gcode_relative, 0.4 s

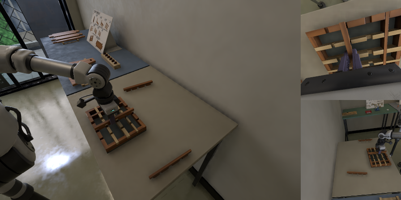R 512 148 56, 0 0 -100, 4 100 0, 10. Base. Camera 391 -282 542, 46 59 -67, 78 -62 -1

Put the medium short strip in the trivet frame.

G91 G1 X0.8 Y0.3 Z-3.6 A0.0 B0.0 C-0.3 S0.2
